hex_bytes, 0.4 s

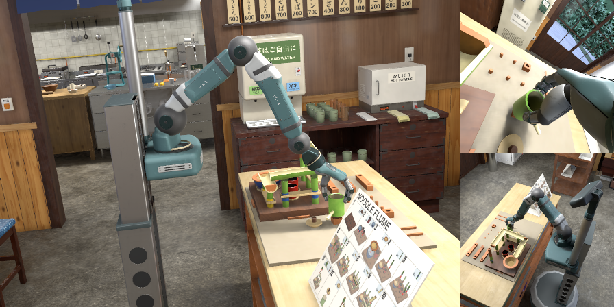R 313 632 1585, 2 100 7, 96 0 -27, 46, tips 16 16 125, 24 77 125, 7 77 126. Base. Camera 736, -2 27 96, 100 8 0

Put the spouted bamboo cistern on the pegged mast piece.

8928054907FB8027C6AC08008008008007FD80D800800800800800800
